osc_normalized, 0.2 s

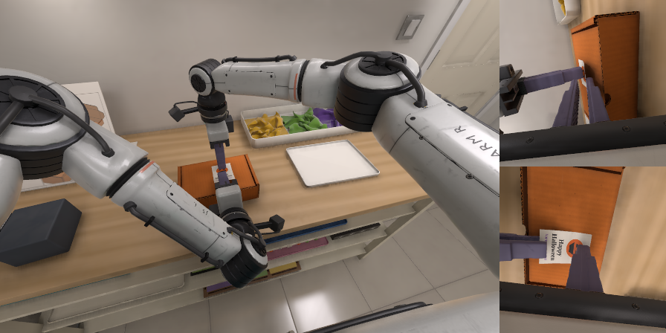R 563 -19 929, 1 0 -100, 100 5 1, 0. L 492 -16 939, 95 5 -31, -31 -2 -95, 14. Base. Camera 148 -18 1327, 69 -15 -71, -22 -98 0

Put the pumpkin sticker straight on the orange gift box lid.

[0.000, 0.000, 0.000, 0.000, 0.000, 0.000, 1.00, -0.065, -0.005, 0.003, 0.000, 0.000, 0.000, 0.76, 0.000, 0.000, 0.000]
